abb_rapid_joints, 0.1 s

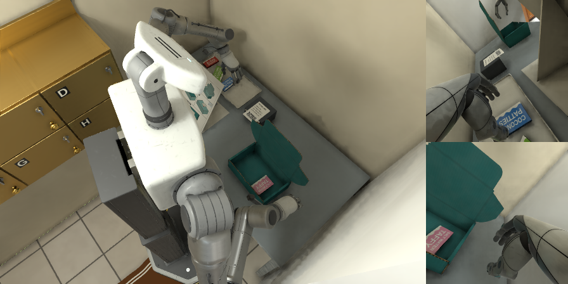R joints -16 40 -43 130 -19 -60 55, 385 -227 950, 14 1 -99, 99 8 14, 47, tips 13 19 134, 24 83 135, 6 83 135, -11 83 131. L joints 28 66 -54 69 122 -52 -91, 512 508 872, 0 0 -100, -32 95 0, 68, tips 12 -9 134, 25 -93 136, 6 -93 135, -11 -94 131. Torso joints 941. Base. Camera 13 -419 2146, 18 43 -89, 91 -42 -2
T_ROB_R: MoveAbsJ [-16.1,39.8,-42.5,130.0,-19.1,-59.5,54.7], vmax, fine, tool0;
T_ROB_R: g_MoveTo 47.4;
T_ROB_R: Set_thumb [13.4,19.0,134.0];
T_ROB_R: Set_index [24.5,82.6,135.2];
T_ROB_R: Set_middle [6.3,82.8,135.0];
T_ROB_R: Set_ring [-11.2,83.1,131.0];
T_ROB_L: MoveAbsJ [28.0,65.6,-54.3,69.2,122.5,-51.6,-90.9], vmax, fine, tool0;
T_ROB_L: g_MoveTo 68.2;
T_ROB_L: Set_thumb [11.7,-8.8,133.9];
T_ROB_L: Set_index [25.2,-93.1,135.6];
T_ROB_L: Set_middle [6.3,-93.3,135.3];
T_ROB_L: Set_ring [-11.2,-93.5,131.5];
Set_torso [940.8];
Set_base [0.0,0.0,0.0];

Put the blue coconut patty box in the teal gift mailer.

T_ROB_R: g_MoveTo 47.3;
T_ROB_R: Set_thumb [13.4,18.5,133.9];
T_ROB_R: Set_index [24.4,82.9,135.5];
T_ROB_R: Set_ring [-11.3,83.2,131.0];
T_ROB_L: MoveAbsJ [28.5,62.0,-55.1,63.2,123.3,-52.2,-94.8], vmax, fine, tool0;
T_ROB_L: g_MoveTo 69.0;
T_ROB_L: Set_thumb [11.8,-8.3,133.9];
T_ROB_L: Set_index [25.2,-93.5,135.6];
T_ROB_L: Set_middle [6.3,-92.8,135.3];
T_ROB_L: Set_ring [-11.2,-93.0,131.5];
Set_base [0.1,0.0,0.0];
